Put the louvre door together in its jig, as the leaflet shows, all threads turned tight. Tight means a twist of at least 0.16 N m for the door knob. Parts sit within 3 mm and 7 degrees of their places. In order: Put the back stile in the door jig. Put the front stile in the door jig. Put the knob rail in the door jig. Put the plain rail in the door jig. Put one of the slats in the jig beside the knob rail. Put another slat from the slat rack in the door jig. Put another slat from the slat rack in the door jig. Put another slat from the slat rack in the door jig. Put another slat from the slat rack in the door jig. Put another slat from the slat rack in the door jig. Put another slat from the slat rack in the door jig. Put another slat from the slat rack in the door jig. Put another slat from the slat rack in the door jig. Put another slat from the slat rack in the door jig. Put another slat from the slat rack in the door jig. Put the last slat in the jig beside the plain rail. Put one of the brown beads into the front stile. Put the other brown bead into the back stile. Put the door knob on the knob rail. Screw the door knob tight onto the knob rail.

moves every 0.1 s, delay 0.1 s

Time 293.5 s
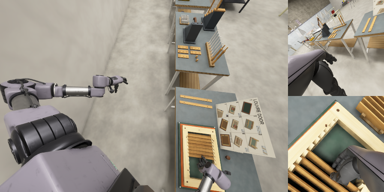C566 R620729211507569572495572431013t515533624i522561626m505561625r489540564l473537558e549647161 L454673346500600500433500426096t515512623i526395624m505394625r484394622l460398603e371592295

R497460478497500501500
R494470468493500501500
R491484457488500502500
R489494450486500502500
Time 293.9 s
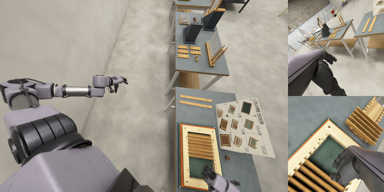C566 R618716199507575566494566425014t515532624i522561626m505561625r489540566l473537559e548643145 L454673346500600500433500426096t515512623i526395624m505394625r484394622l460398603e370592295

R490497449486501502500
R490499450486501502500
R490500449485501502500
R490500451486500502500
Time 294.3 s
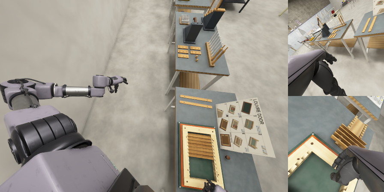C566 R613715176506588548492548413014t515532624i522561626m505561625r489540566l473537559e548636132 L454673346500600500433500426096t515512623i526395624m505394625r484394622l460398603e371592295

R489499449485501502500
R490499450485501502500
R490500451486501502500
R490500450486501502500
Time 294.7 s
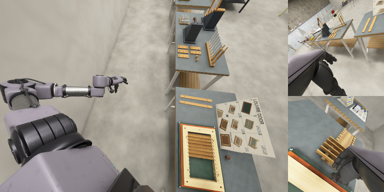C566 R609715154504596528490528405015t515532624i522561626m505561625r489540566l473537559e548630123 L454673346500600500433500426096t515512623i526395624m505394625r484394622l460398603e371592295

R489499450485501502500
R490499450485500502500
R490502451485501502500
R491511457487501502500
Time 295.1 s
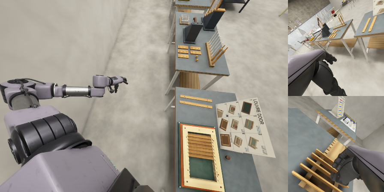C566 R604715131501600506488506401015t515532624i522561626m505561625r489540566l473537559e547624117 L454673346500600500433500426096t515512623i526395624m505394625r484394622l460398603e371592295

R492521464489501502500
R495526479493500501500
R498524493
R499515500
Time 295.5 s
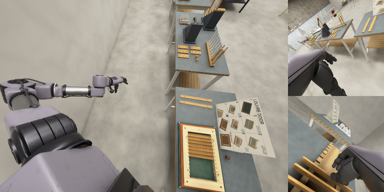C566 R602724117498600493487493401015t515532624i522561626m505561625r489540566l473537559e543630121 L454673346500600500433500426096t515512623i526395624m505394625r484394622l460398603e371592295

hold
hold
hold
R500508501
